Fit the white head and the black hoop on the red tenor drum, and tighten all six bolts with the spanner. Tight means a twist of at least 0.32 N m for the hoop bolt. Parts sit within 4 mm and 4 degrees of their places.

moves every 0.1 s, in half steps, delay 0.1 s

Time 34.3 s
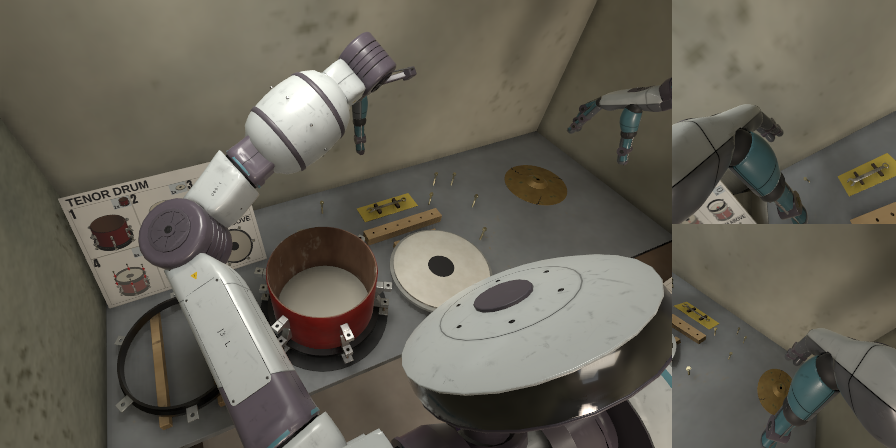C548 R659644441500600500457500590119t521487652i530630654m506630655e669554313 L503638443500600500543500410119t521513652i530370654m506370654e435625345

hold
R500496500 L500496500
R500488500e501490498 L500486500e499478494
R501474498e502476497 L501474498e500460490
R501462498e502464497 L500460497e502446487
R500454497e500458497 L501454496e504444488
R500448497e498454496 L501444498e505438489
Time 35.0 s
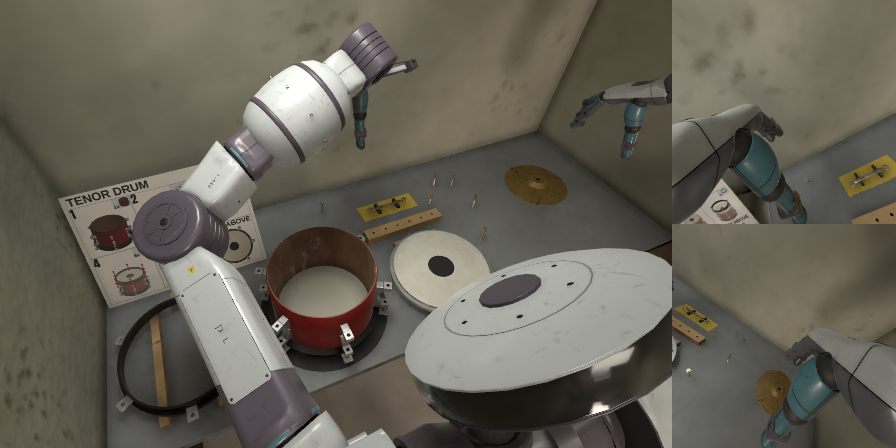C548 R659639441500600500457500590119t521487652i530630654m506630655e669550312 L503633443500600500543500410119t521513652i530370654m506370654e435618343

R500446500e496454495 L502446501502500501500e505438489
R502452501502500501500e498458496 L500452500e504444491
R500458500e498460499 L500456500e503452492
R500458500e501460498 L500456500e503452492
R499454502e501458498 L500456500e503450492
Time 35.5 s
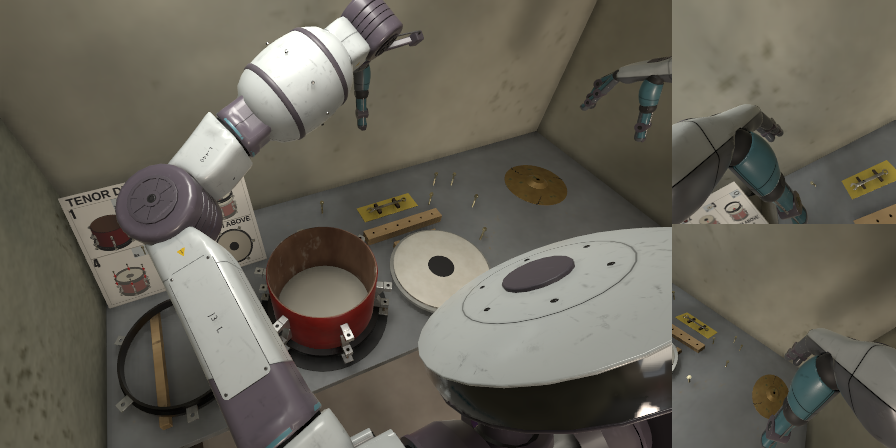C548 R659626441499600501457499590119t521487652i530630654m506630655e668539311 L503620443499600501543501410119t521513652i530370654m506370654e437603341

R500454500e500458500 L500454500e504450491
R500458500e500458500 L500456500e503452492
R500458500e501458498 L500458500e503452492
R500456500e501456498 L500456500e504450491
R500456500e500456497 L500454500e504448491
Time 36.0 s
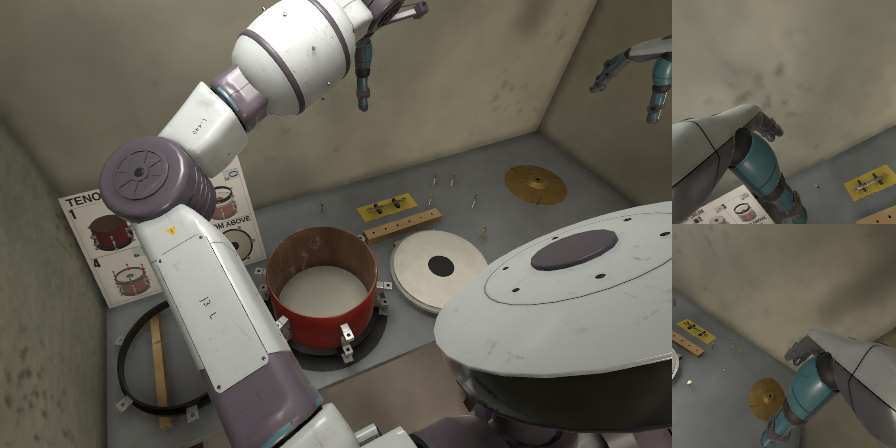C548 R659615441499600501457499590119t521487652i530630654m506630655e669528311 L503608443499600501543501410119t521513652i530370654m506370654e438590339

R500456500e498456499 L500456500e504450491
R500458500e500456500 L500458500e504452491
R500454500e498454499 L500456500e504450491
R500458500e500454500 L500458500e505450489
R500458500e499452502 L500460500e505450489
